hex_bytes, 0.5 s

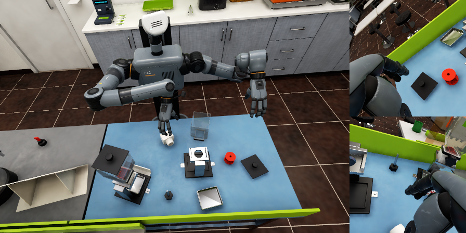R -67 791 559, 24 96 -12, -44 -1 -90, 96, tips 17 -10 123, 28 99 126, 6 104 125, -18 104 121. L 328 671 578, 0 100 0, -7 0 100, 96, tips 17 13 122, 29 -106 123, 6 -107 125, -18 -107 121. Base. Camera 1707, -5 78 62, 100 7 0

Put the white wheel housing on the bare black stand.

57078D93C69B986BE9000800800800800800800800800800800800800800800800800800800000800800800800800800800800800800800800800800800
